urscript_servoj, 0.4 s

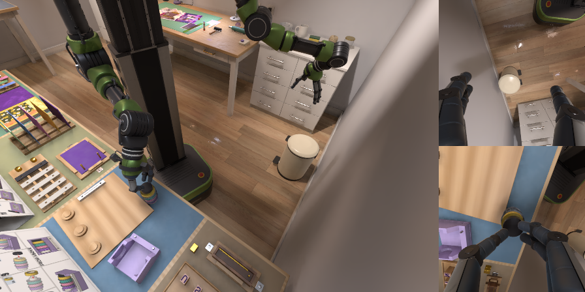R joints -2 -9 99 -34 -68 -119, 447 -264 127, 0 0 -100, -62 79 0, 16, tips 0 -14 146, 12 19 147, -12 20 147. L joints 41 33 51 -27 -113 -45, 443 594 168, 0 0 -100, -100 0 0, 126, tips 0 75 145, 12 -74 147, -12 -74 147. Torso joints 843. Base. Camera 882 -278 761, -51 40 -76, 59 81 3
servoj([-0.0351, -0.1552, 1.7276, -0.5944, -1.1830, -2.0826]) # right
rq_move(223) # right
set_thumb([0.000, -0.014, 0.146]) # right
set_index([0.012, 0.019, 0.147]) # right
set_middle([-0.012, 0.020, 0.147]) # right
servoj([0.7120, 0.5699, 0.8870, -0.4744, -1.9790, -0.7853]) # left
rq_move(0) # left
set_thumb([0.000, 0.075, 0.145]) # left
set_index([0.012, -0.074, 0.147]) # left
set_middle([-0.012, -0.074, 0.147]) # left
set_torso([0.843])
set_base([0.000, 0.000, 0.0000])

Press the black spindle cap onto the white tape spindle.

rq_move(255) # right
set_thumb([0.000, -0.006, 0.146]) # right
set_index([0.012, 0.009, 0.147]) # right
set_middle([-0.012, 0.011, 0.147]) # right
